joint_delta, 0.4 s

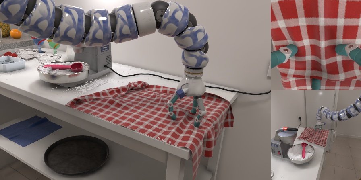R joints 66 11 -21 17 -36 -35 -112, 605 -627 16, 0 0 -100, 49 87 0, 76, tips 0 -44 146, 40 23 146, -42 24 147. Torso joints 753. Camera -137 -893 406, 78 51 -36, 56 -83 3

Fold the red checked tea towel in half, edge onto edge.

R461487457518404496422520t500487501i511506501m492504500
